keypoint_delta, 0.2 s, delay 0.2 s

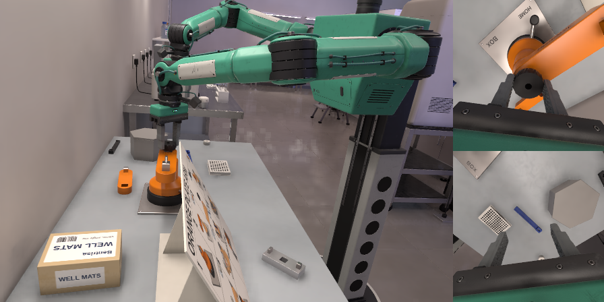R -165 217 1217, 0 100 0, -92 0 39, 70. L -148 323 932, 0 100 0, -64 0 -77, 46. Base. Camera 515, 3 34 94, 100 -9 0

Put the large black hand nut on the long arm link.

R500500500 L499503500486500545513499456 B500500500
